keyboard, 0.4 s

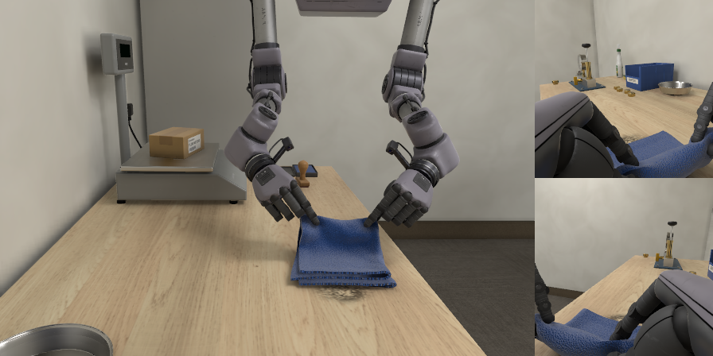R 89 295 757, 62 76 -22, 2 -30 -95, 2, tips 16 31 124, 21 50 125, 5 45 63, -12 43 55, -28 40 51. L 203 294 749, -64 76 -12, 17 30 94, 2, tips 15 -30 125, 21 -49 125, 5 -45 63, -12 -43 56, -28 -40 51. Base. Camera 367, 1 27 96, 100 -2 0

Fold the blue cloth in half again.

R> d3 f36 w44 i4 x2 L> d2 f37 w44 i4 x2
